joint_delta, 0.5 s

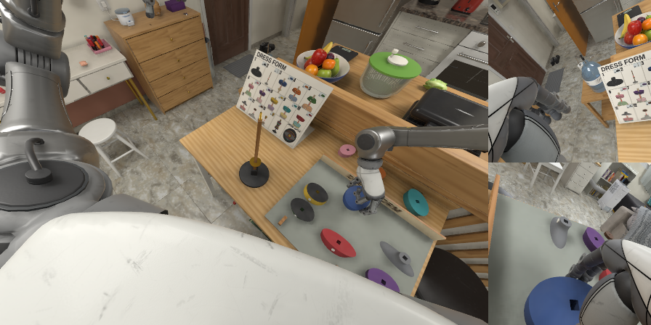R joints 81 56 -116 92 -72 82 15, 448 -322 67, -4 -1 -100, -89 -46 4, 79, tips 11 4 133, 25 98 136, 7 100 136, -10 43 72. L joints 59 69 -8 121 77 -112 50, 569 362 524, 0 0 -100, -100 0 0, 104, tips 9 10 133, 25 -112 135, 7 -113 135, -11 -113 131. Torso joints 818. Base. Camera 121 22 661, 49 16 -86, 31 -95 0

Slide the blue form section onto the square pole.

R470469491481458478481485t502515500i500500500m500486499r500500500 L500500501500500500500500 B500500500
